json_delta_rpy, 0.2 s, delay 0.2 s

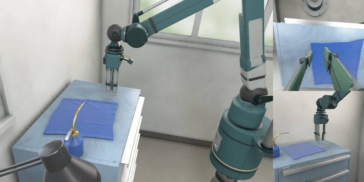R 791 122 119, 1 1 -100, -4 100 1, 46. Camera 550 1191 718, 9 -87 -48, -98 -15 9

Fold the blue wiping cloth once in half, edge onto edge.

{"arm": {"position": {"x": -0.2, "y": -4.6, "z": -1.2}, "rotation": {"roll": -0.1, "pitch": -0.2, "yaw": 0.7}}}
